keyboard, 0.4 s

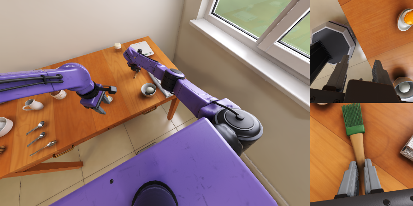R -141 608 641, 2 92 39, 96 9 -27, 15. L -244 448 222, 0 100 0, 13 0 99, 47. Camera 1390, 0 88 48, 100 0 0

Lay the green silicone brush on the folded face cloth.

R> d10 r49 s7 x15
